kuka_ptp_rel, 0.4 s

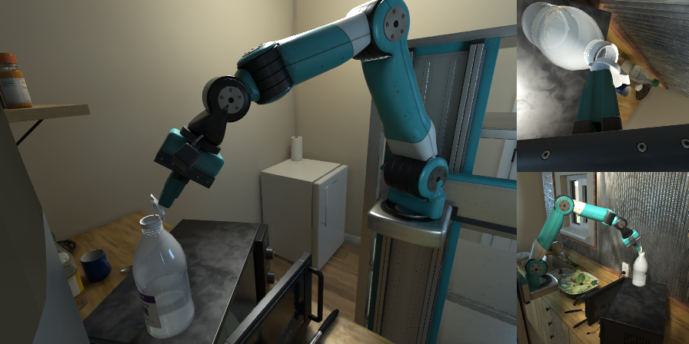R joints 27 22 94 5 27 -86, 731 -377 489, 50 -34 -80, 66 -45 60, 0. Torso joints 941. Camera 932 2 654, -72 -62 -31, -64 77 -6

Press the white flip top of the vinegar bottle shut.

PTP_REL {A1 -0.18, A2 5.15, A3 -6.84, A4 0.20, A5 1.67, A6 -0.08}
